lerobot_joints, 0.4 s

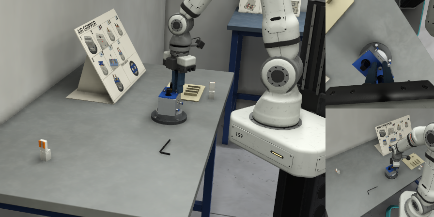R joints 60 9 137 0 35 -66, 228 -291 109, 0 0 -100, -9 100 0, 13. Torso joints 506. Base. Camera 1235 954 681, -56 -74 -37, -80 59 4
{"j1.pos": 60.0, "j2.pos": 8.5, "j3.pos": 137.0, "j4.pos": 0.2, "j5.pos": 34.6, "j6.pos": -65.6, "grip.pos": 12, "t1.pos": 506.0, "forward.pos": 0.0, "left.pos": 0.0, "turn_left.pos": 0.0}

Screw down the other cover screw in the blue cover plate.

{"j1.pos": 59.3, "j2.pos": 8.2, "j3.pos": 137.7, "j4.pos": 0.3, "j5.pos": 34.2, "j6.pos": -11.7, "grip.pos": 8, "t1.pos": 505.9, "forward.pos": 0.0, "left.pos": 0.0, "turn_left.pos": 0.0}
